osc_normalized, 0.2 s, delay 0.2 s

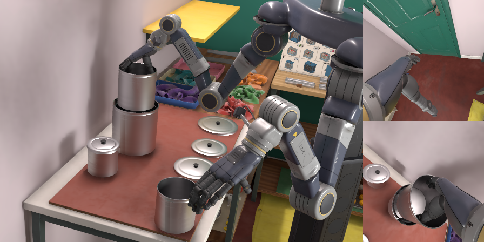R 436 -490 298, -8 3 -100, 87 -49 -8, 96, tips 10 0 123, 21 116 117, 4 112 120, -12 116 115, -27 112 97. L 456 301 301, 0 0 -100, -98 -19 0, 96, tips 15 29 113, 21 -123 113, 4 -123 114, -13 -124 111, -29 -119 91. Base. Camera 896 1106 910, -34 -84 -42, -94 33 9

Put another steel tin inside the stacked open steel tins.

[0.002, 0.002, -0.152, 0.000, 0.000, 0.000, -1.00, 0.000, 0.000, 0.000, 0.000, 0.000, 0.000, 0.000, 0.000, 0.000, 0.000, 0.000, 0.000, 0.000, 0.000, 0.000, 0.000, 0.000, 0.000, 0.000, 0.000, 0.000, -1.00, 0.000, 0.000, 0.000, 0.000, 0.000, 0.000, 0.000, 0.000, 0.000, 0.000, 0.000, 0.000, 0.000, 0.000, 0.000, 0.000, 0.000, 0.000]
